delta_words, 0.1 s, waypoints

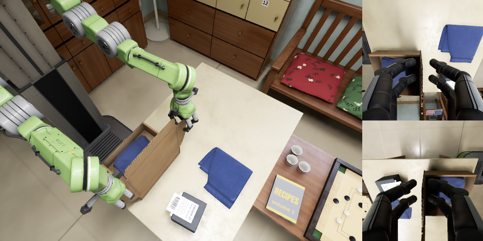R -221 732 145, 7 100 1, -80 5 60, 21, tips 18 -18 147, 18 18 147, -18 19 147, -18 -20 146. L -8 732 423, 1 100 -7, 79 -5 -61, 25, tips 18 20 146, 18 -21 146, -18 -20 146, -18 21 146. Base. Camera 995, -2 86 51, 100 2 0

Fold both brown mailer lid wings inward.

R up 1 close 6t500503500i500496500m500496500r500503500 L right 0 ccw 1 close 5t500497500i500503500m500503500r500497500 B500499500
